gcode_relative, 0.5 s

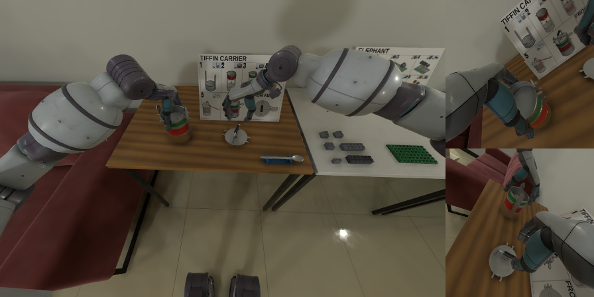R 702 -37 134, 0 0 -100, 32 95 0, 51, tips 21 23 153, 30 94 154, 6 94 154. L 707 237 130, 0 2 -100, -100 7 0, 119, tips 22 14 151, 30 -128 154, 5 -130 155. Base. Head 3 54. Camera 226 4 559, 59 3 -81, 5 -100 0

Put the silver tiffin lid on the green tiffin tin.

T1 G91 G1 X0.0 Y0.0 Z0.0 A0.0 B0.0 C0.0 S51.1
T2 G91 G1 X0.9 Y0.0 Z26.3 A-0.5 B0.0 C0.0 S119.0
